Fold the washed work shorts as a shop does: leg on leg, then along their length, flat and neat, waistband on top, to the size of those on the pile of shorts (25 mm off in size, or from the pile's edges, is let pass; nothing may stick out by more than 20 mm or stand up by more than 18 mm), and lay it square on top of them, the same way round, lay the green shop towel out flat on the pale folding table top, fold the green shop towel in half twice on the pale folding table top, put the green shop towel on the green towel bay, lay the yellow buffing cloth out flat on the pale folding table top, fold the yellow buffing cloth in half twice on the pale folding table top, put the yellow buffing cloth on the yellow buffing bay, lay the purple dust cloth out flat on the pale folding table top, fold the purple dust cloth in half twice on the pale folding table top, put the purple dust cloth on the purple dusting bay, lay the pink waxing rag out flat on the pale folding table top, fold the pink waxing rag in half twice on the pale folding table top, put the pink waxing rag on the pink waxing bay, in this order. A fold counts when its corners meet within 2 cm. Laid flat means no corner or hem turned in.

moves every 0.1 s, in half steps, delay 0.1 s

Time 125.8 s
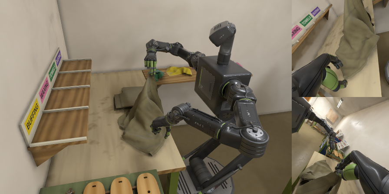C531 R511636549498588453496453412000t515539626i524549625m507551627r490543556l478542551e558629644 L522678454500600500579500439043t515482625i524424626m506424625r490460566l478461560e596626387

hold
hold
hold
R504498500
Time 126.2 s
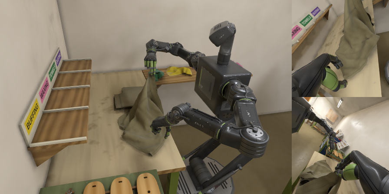C531 R511636549498588453496453412000t515539626i524549625m507551627r490543556l478542551e558629644 L522678454500600500579500439043t515482625i524424626m506424625r490460566l478461560e596626387

hold
R503498499
hold
hold
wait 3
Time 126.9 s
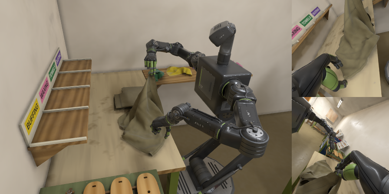C531 R511636549498588453496453412000t515539626i524549625m507551627r490543556l478542551e558629644 L522678454500600500579500439043t515482625i524424626m506424625r490460566l478461560e596626387

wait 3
R499486497500504500500 L501494498504498497500
R496476494500508500500 L498490495509496496500
R496468489499512497500 L496486491513494493500
R494464486499514497500 L496484491515492492500
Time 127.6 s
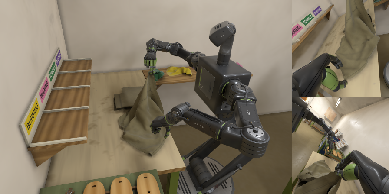C531 R510632548496588453491453412000t515539626i524549625m507551627r490543556l478542551e557629644 L521677453503600506581501441043t515482625i524424626m506424625r490460566l478461560e596626387

R492456485497516496500 L494484490516490490500
R490450484498520495500 L494484490519488489500
R490448484498520495500e474492489 L494484490520488488500
R493448483498520495500 L496484491520488488500
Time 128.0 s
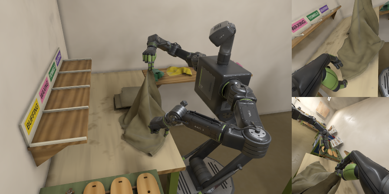C531 R507624545494588453479452414000t515539626i524549625m507551627r490543556l478542551e553629642 L520674452509598518585502448043t515482625i524424626m506424625r490460566l478461560e597626387

R491452482497520496500 L495484493519490489500
R491454482497520496500 L492484494521488490500
R489454481500520496500 L492486494521488490500
R489454481498522495500 L494486495520488488500
